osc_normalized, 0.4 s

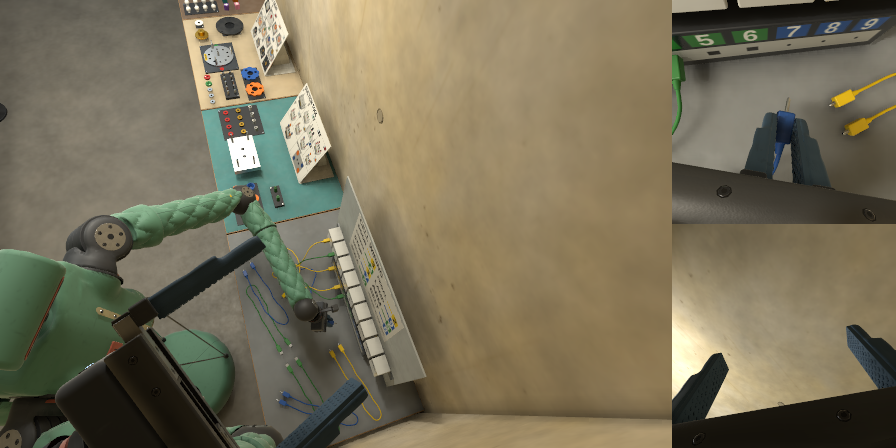R 635 -122 2211, 77 64 0, 59 -72 -36, 110. L 764 147 944, 49 -4 -87, -7 -100 1, 15. Base. Camera 636 -172 2463, 9 45 -89, 100 -1 10

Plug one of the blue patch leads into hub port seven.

[0.004, -0.005, -0.001, 0.000, 0.000, 0.000, -1.00, 0.231, -0.143, -0.175, 0.013, -0.006, 0.497, 1.00, 0.000, 0.000, 0.000]
